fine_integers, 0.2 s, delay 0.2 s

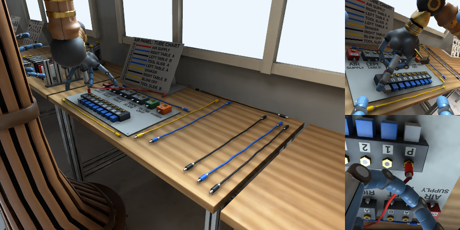R 319 155 85, 12 2 -99, 61 79 9, 0, tips 0 -8 162, 122 0 174, 1 7 162, -123 0 174. L 122 298 244, 84 -55 2, -19 -26 95, 195, tips 0 110 179, 110 0 179, 0 -109 179, -109 0 179. Camera -221 -1006 505, 63 64 -44, 72 -70 0
31856,15524,8509,9910,28713,881,0,0,-830,16162,12247,-15,17359,95,692,16220,-12330,-15,17357,12175,29814,24415,15609,5379,10299,19540,0,10976,17861,11007,1,17863,0,-10940,17937,-10927,-1,17931

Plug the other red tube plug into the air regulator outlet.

33399,14439,9087,9380,28498,-50,0,0,-730,16151,12849,-15,17039,33,437,16045,-12830,-15,17044,12220,29790,24398,15622,5379,10290,19540,0,11028,17867,11018,0,17854,-1,-10982,17921,-10993,-1,17949
